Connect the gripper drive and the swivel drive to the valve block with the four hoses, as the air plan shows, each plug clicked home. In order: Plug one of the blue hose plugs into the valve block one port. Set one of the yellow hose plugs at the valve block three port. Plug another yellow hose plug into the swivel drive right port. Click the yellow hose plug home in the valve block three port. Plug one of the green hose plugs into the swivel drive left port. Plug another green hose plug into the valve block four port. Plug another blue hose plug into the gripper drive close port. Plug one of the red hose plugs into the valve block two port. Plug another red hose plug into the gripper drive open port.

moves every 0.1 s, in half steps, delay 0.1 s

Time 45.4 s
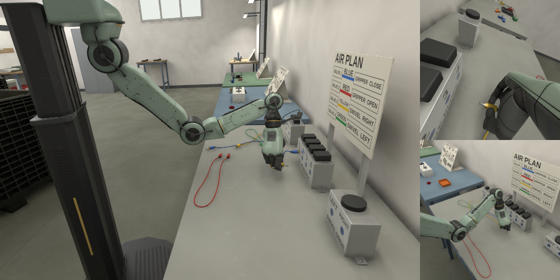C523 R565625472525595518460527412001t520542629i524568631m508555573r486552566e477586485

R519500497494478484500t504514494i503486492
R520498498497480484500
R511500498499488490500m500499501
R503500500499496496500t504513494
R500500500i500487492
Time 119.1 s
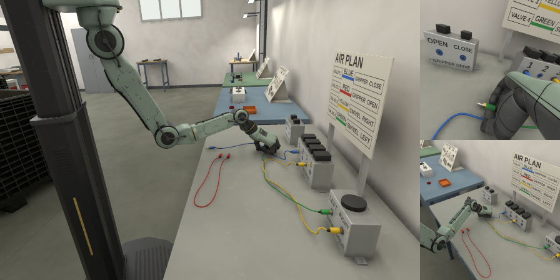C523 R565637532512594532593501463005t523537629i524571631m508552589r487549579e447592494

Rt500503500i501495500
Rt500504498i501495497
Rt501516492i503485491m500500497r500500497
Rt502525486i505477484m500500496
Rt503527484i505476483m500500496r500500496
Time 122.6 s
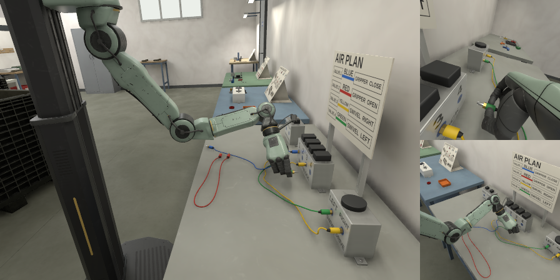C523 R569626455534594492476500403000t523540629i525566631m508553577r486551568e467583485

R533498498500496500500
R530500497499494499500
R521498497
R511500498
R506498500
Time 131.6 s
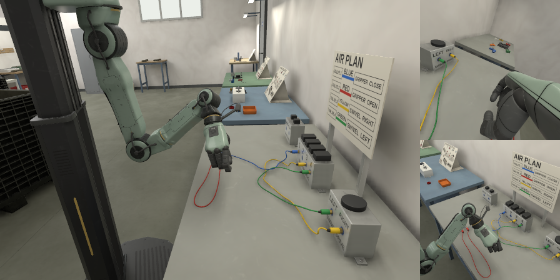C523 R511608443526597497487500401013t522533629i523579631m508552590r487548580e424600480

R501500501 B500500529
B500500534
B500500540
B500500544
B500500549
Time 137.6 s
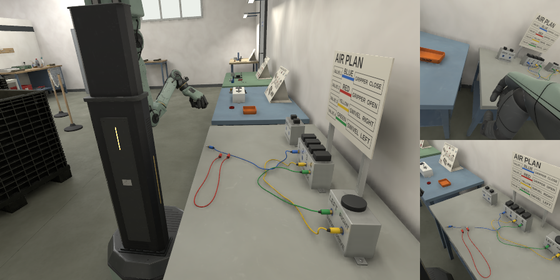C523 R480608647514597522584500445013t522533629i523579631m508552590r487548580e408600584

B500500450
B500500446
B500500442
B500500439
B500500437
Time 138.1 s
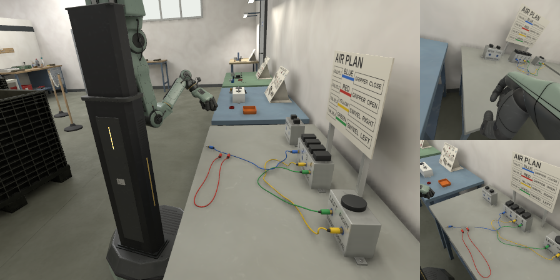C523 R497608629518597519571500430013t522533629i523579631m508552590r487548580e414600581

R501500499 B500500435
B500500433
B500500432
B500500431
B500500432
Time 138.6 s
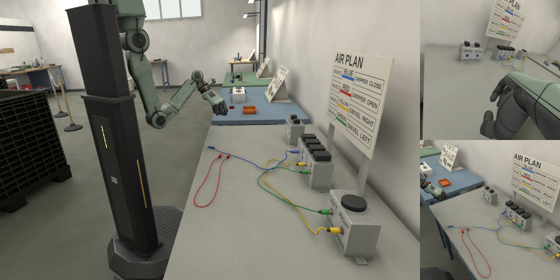C523 R514608598522597513549500413013t522533629i523579631m508552590r487548580e423600575

B500500433
B499500435
B499500437
B500500439
B500500442
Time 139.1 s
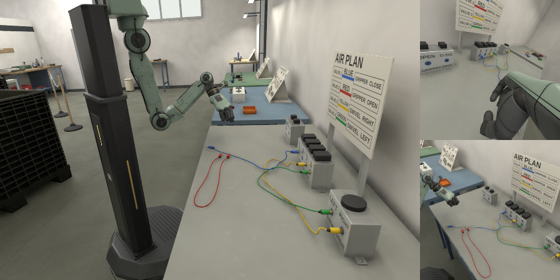C523 R522608570525597508528500404013t522533629i523579631m508552590r487548580e427600569

B500500446
R499500501 B500500451
B500500455
B500500460
B500500465
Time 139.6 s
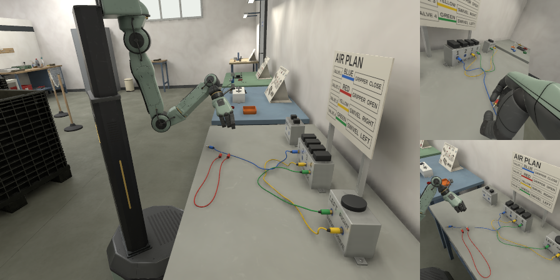C523 R523608545526597502508500400013t522533629i523579631m508552590r487548580e429600563

R501500501 B500500471
B500500477
B500500483
R500498503 B500500489
hold
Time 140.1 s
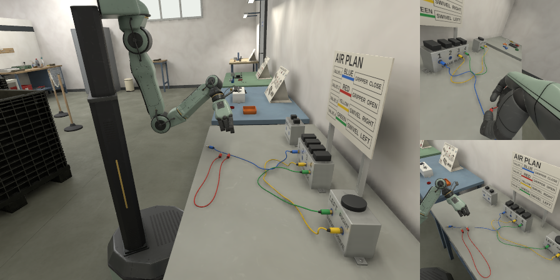C523 R521608532526597500497500400013t522533629i523579631m508552590r487548580e431600560

R500500500
hold
hold
R491506502500480500500
R483514505500456497500
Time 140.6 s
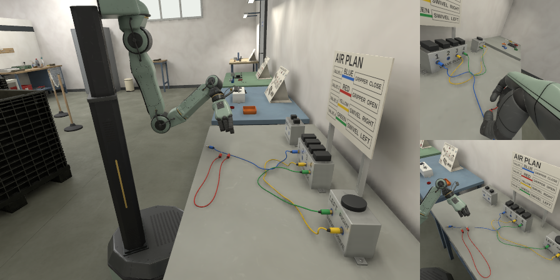C523 R521608531526597500499500400013t522533629i523579631m508552590r487548580e431600560

R473520506502440496500
R468524507502428496500
R471524507502430496500
R476520506502438496500
R478518506502442496500
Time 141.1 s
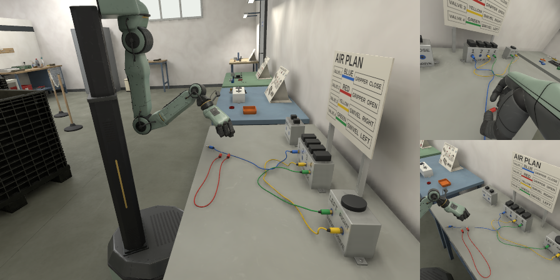C523 R514614533523596516555501417013t522533629i523579631m508552590r487548580e408600560

R478518506502444496500
R478518506502444496500
R478520506503444497500
R478520506503444497500
R478518506503442497500
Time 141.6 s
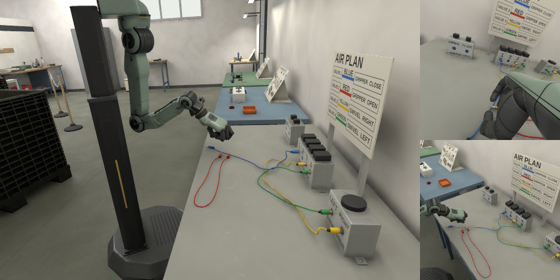C523 R508619536513595528591501458013t522533629i523579631m508552590r487548580e402599567

R477520507503438500500
R475524509503430500500
R474526507504426502500
R477520507504436502500
R484514506504452502500
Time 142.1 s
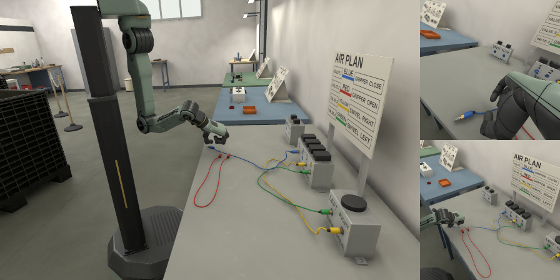C523 R500625538494594532598500520013t522533629i523579631m508552590r487548580e412601563

R490508504501474501500
hold
hold
R500500500501500501500
hold
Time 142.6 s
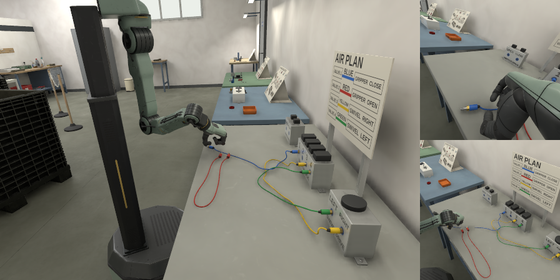C523 R498627539488594532593500536013t522533629i523579631m508552590r487548580e416601559

hold
R497508511
R493516525
R488522538499502501500
R486526542
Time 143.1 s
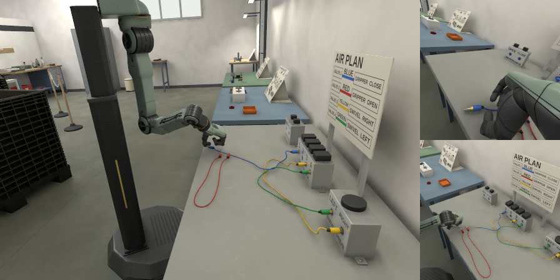C523 R497629542488594532593500536013t522533629i523579631m508552590r487548580e415601561

R488530535
R493530522
R497528511
R497524503
R499514499
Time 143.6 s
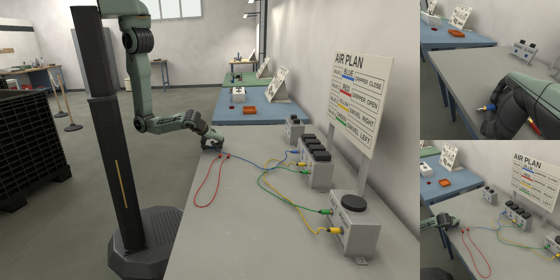C523 R495637549487594532594501535013t522533629i523579631m508552590r487548580e407600566

R500504500
R500502500500502500500
hold
hold
Rt500503500i500497500
R500500500t500504500i501495500
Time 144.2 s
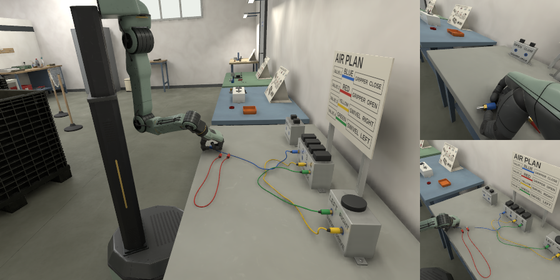C523 R495638549488594532594501534013t522534629i523579630m508552590r487548580e407600566

hold
Rt500503500i501495500
Ri500495500
Ri500495500
Rt500498500i499500500
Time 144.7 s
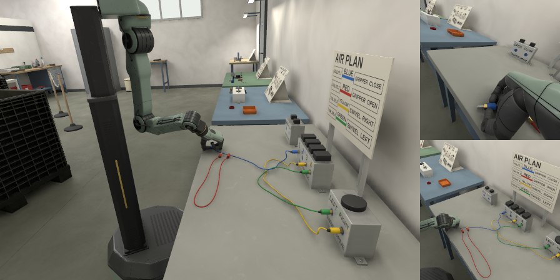C523 R495638549488594532594501534005t523538629i524572631m508552590r487548580e407600566

Rt501508496i502492495m500500498r500500498
Rt502518490i504483489m500499496r500500496
Rt503524486i505478485
Rt502521489i504481489m500500496r500500496
Rt501519491i504483491m500500496r500500497
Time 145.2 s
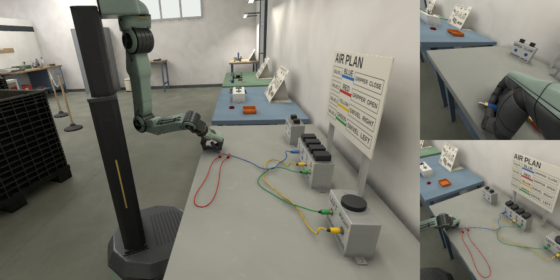C523 R495638549488594532594501534000t524541627i525568628m508552587r487548576e407600566

Rt500514494i503486494m500500496r500500497
Rt499510495i502490495m500500496r500501497
Rm500500496r500501497
Rm500500496r500501497
hold
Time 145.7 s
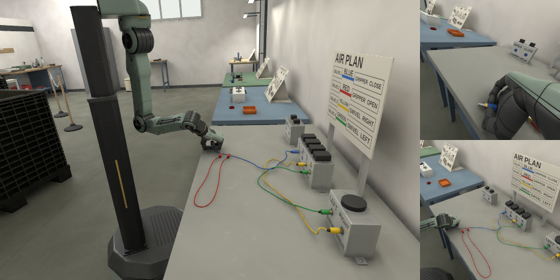C523 R495638549488594532594500534000t522541628i526568630m508552580r487549571e407600566

Rt502511495m500501497r500501497
R500496500
R501486501
R507474502500506500500m500501499r500501499
R520462501499520501500
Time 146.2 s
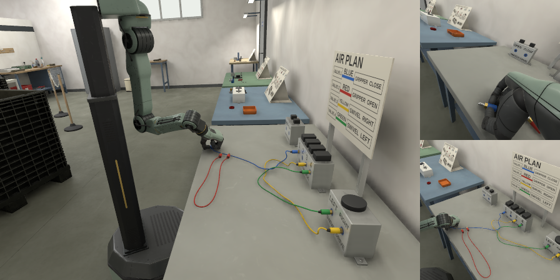C523 R495636549488594532594501534001t523541628i525568630m508553576r486551568e407600566

R532456503498534504500
R542454508500544506500t501513493i502489494
R551454509498552507500t502516491i503486492
R553458509497556505500t502519489i503483490
R555464507498556504500t502522488i504481488
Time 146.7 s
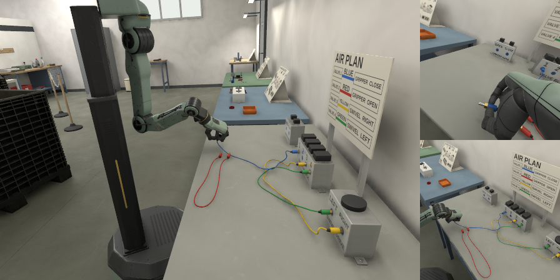C523 R504625551494594534600506501001t523541628i525568630m508554575r486551567e406600564

R556468509501556504500t503524485i505478485
R560474510501556504500
R563480511500556506500t503526485i505476485
R566486511503558506500
R572492511504562507500
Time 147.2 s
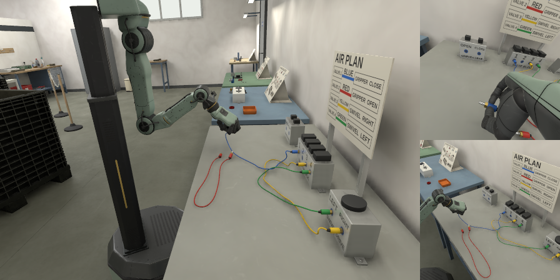C523 R521617553507594533585511449000t523542628i525568630m508554575r486551567e414601559

R576496513504562507500
R583500515505566506500
R587502516507570505500
R587504516505570503500
R583508515505568503500t503525484i506476483
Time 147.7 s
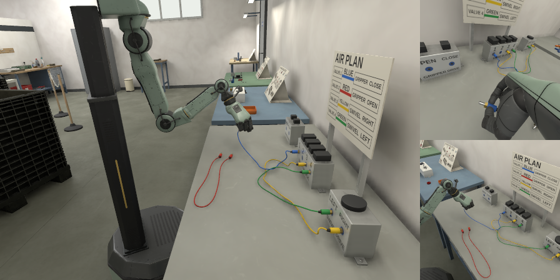C523 R546616557523593528532520408000t523542629i524568631m508554575r486551567e446596562

R577514511507562502500
R570518510507556502500
R567520509506552500500
R566522508504540499500
R562526503503528500500
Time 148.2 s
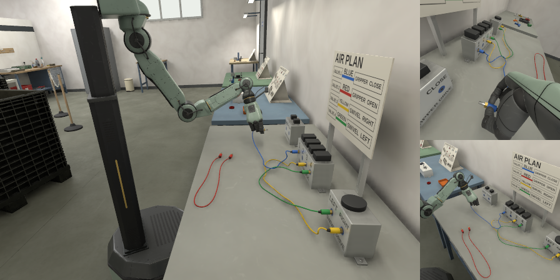C523 R566620559533593518482525405000t523542629i524568631m508554575r486551567e467587567

R552526499503516500500
R540520497501506499500
R520510495
hold
Rt502524485i505477484
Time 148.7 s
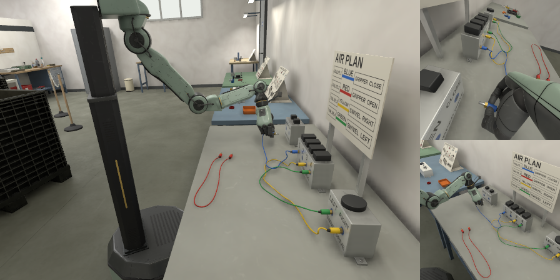C523 R578626559535592515469527409000t523542629i524568631m508554575r486551567e479578568

Rt501520489i504480488m500501499r500501499
Rt501516491i503484490m500501498r500501498
Rt500512494i502488493
Rm499500500r499500500
Rm500500501r500500501
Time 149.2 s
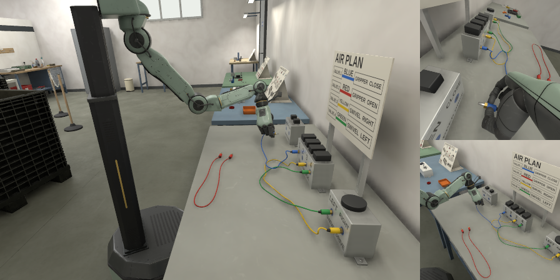C523 R578626559536592515469527409001t522541629i525568631m508555573r486552565e479579568

hold
hold
R507500499
R519498497500498500500
R526496496500494500500
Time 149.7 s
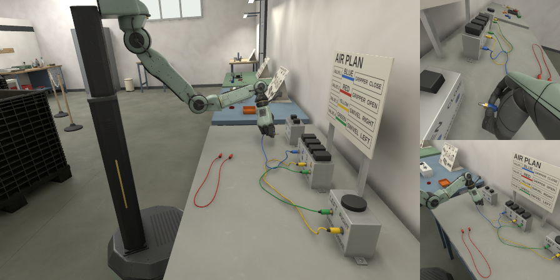C523 R579626559536592515470527409001t522541629i524568631m508555574r486552566e480578568

R527498494500494500500
R527498494501494499500
R527496494501494499500t502514493i503487493m500499501r500499501
R523498496t502513493
R517498498500498500500i502488493
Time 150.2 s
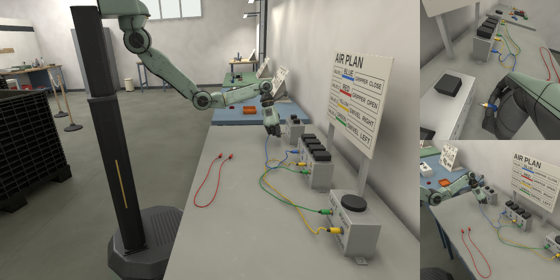C523 R587625557535592518475527407001t523541629i526568631m508554575r486552567e485574567

hold
R503498500
hold
R500500500
hold
